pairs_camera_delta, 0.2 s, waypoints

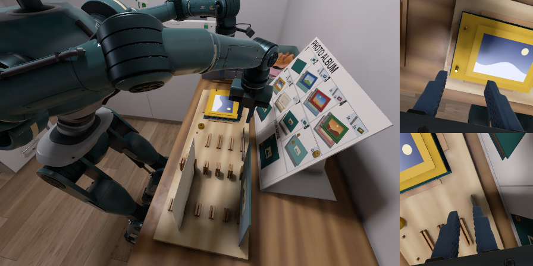R 142 -50 586, -1 65 76, 94 26 -21, 18. L 90 -248 713, 2 71 71, -19 70 -69, 50. Base. Camera 1316, -2 -71 -71

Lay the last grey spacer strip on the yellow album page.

R: position x=+6 y=+17 z=+13 rotation rx=-4.3 ry=-4.6 rz=-7.2 grip=+10 | L: position x=+0 y=+0 z=+0 rotation rx=+0.0 ry=-0.1 rz=+0.1 | base forward=+0 left=+0 turn_left=+0.0
